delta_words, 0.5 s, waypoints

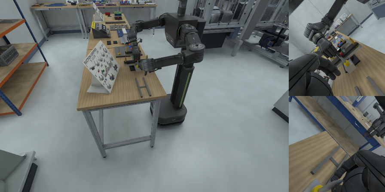R -44 562 1083, 1 100 -1, 37 -1 -93, 0, tips 7 35 103, 15 48 104, 6 37 64, -8 35 58, -18 33 51. L 11 525 848, -8 94 33, 23 34 -91, 52, tips 13 -7 105, 20 -71 106, 6 -72 105, -9 -34 55, -18 -33 50. Base. Camera 1595, 1 67 74, 100 -2 0

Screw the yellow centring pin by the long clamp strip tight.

R left 1 up 1 away 1 tipaway 0 open 8t505490501i498507500m500500499r500500500l500500500 L away 1 open 1t500500500i500500500m500500500r500500500l500500500 B500500500
